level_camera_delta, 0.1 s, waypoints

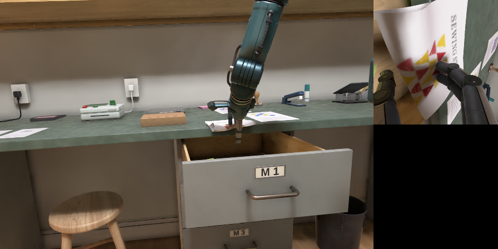R 145 143 737, -1 68 73, -5 -73 68, 58, tips 0 -66 122, 10 7 123, -10 7 123. Camera 336, -1 18 98, 100 5 0

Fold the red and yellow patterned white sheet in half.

R500502500527497499501t500500500m500500501
